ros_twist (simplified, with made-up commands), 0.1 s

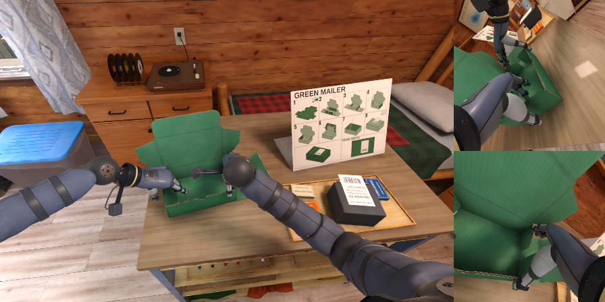R 535 -115 69, 10 -1 -100, 98 -18 10, 96, tips 16 -19 119, 21 113 120, 4 113 122, -12 114 118, -29 111 98. L 523 86 54, 15 -12 -98, -5 99 -13, 61, tips 15 -2 126, 23 -99 127, 7 -56 126, -10 -41 62, -22 -39 56. Base. Head -12 46. Camera 126 -18 632, 68 -15 -72, -22 -98 0

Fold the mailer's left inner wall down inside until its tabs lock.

right_twist: {linear: {x: 0.000, y: 0.000, z: 0.000}, angular: {x: 0.00, y: 0.00, z: 0.00}}
right_gripper: {position: 0.096}
right_thumb: {thumb_x: 0.000, thumb_y: 0.000, thumb_z: 0.000}
right_index: {index_x: -0.010, index_y: -0.009, index_z: -0.003}
right_middle: {middle_x: 0.000, middle_y: 0.000, middle_z: 0.000}
right_ring: {ring_x: 0.000, ring_y: 0.000, ring_z: 0.000}
right_little: {little_x: 0.000, little_y: 0.000, little_z: 0.000}
left_twist: {linear: {x: -0.009, y: 0.023, z: -0.004}, angular: {x: -0.10, y: 0.00, z: -0.09}}
left_gripper: {position: 0.057}
left_thumb: {thumb_x: 0.002, thumb_y: -0.009, thumb_z: 0.000}
left_index: {index_x: 0.000, index_y: 0.000, index_z: 0.000}
left_middle: {middle_x: 0.000, middle_y: 0.000, middle_z: 0.000}
left_ring: {ring_x: 0.000, ring_y: 0.000, ring_z: 0.000}
left_little: {little_x: 0.000, little_y: 0.000, little_z: 0.000}
cmd_vel: {linear: {x: 0.000, y: 0.000}, angular: {z: 0.00}}
head: {pan: 0.00, tilt: 0.00}
